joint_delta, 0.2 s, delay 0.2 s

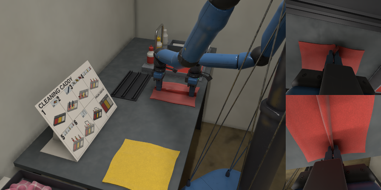R joints -35 7 75 0 -82 -5, 398 12 836, 0 0 -100, 64 -76 0, 8. L joints -9 23 51 0 -75 50, 549 139 836, 1 0 -100, 65 -76 1, 7. Torso joints 831. Base. Camera -582 919 1708, 71 -42 -56, -51 -86 0

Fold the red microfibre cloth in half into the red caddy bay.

R502502499501498498497 L500503489500506500497 B500500500
